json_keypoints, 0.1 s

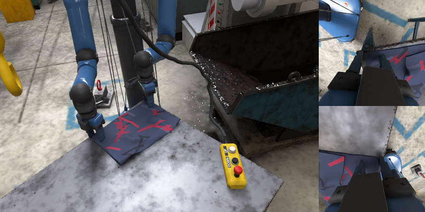R 576 -231 876, 0 0 -100, -63 -77 -1, 45. L 423 16 875, 1 0 -100, 98 19 1, 52. Camera 1293 -76 1623, -73 12 -67, 22 97 -6
{"right": {"points": [575.4, -231.5, 995.8, 596.3, -205.9, 876.0, 555.4, -256.0, 875.6]}, "left": {"points": [421.9, 15.7, 995.0, 457.8, 23.0, 875.2, 387.7, 9.3, 874.7]}}

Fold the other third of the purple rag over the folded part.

{"right": {"points": [577.8, -227.4, 993.5, 595.5, -206.7, 873.5, 560.9, -249.1, 873.5]}, "left": {"points": [426.5, 16.6, 990.7, 456.4, 23.0, 870.6, 395.8, 11.0, 870.8]}}
